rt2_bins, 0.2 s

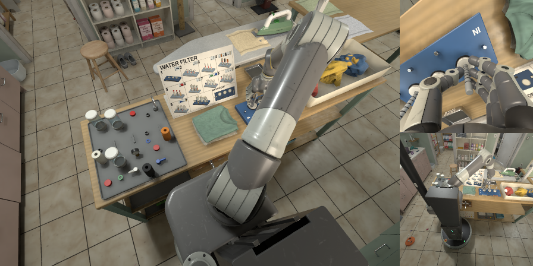R 479 -446 82, 4 5 -100, 55 83 7, 8, tips 0 -16 176, 30 13 177, 0 15 178, -30 13 177. Base. Head -26 60. Camera 0 127 894, 45 -22 -87, -44 -90 0

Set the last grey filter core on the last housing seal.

0 128 128 128 128 128 128 244 128 126 129 128 129 128 128 132 129 128 129 128 128 128 128 128 128
